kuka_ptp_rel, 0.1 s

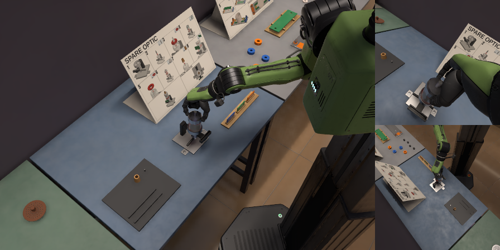R joints -23 26 124 -68 55, 370 -281 165, 9 13 -99, 82 -57 0, 30, tips 12 16 124, 16 76 125, 6 45 63, -11 43 55. Torso joints 941. Base. Camera 484 512 1157, -7 -60 -79, -99 11 0

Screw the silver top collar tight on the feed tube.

GRIP(14.8)
SET_thumb({thumb_x -1.4, thumb_y -5.9, thumb_z 2.0})
SET_index({index_x -0.9, index_y 5.9, index_z 2.0})
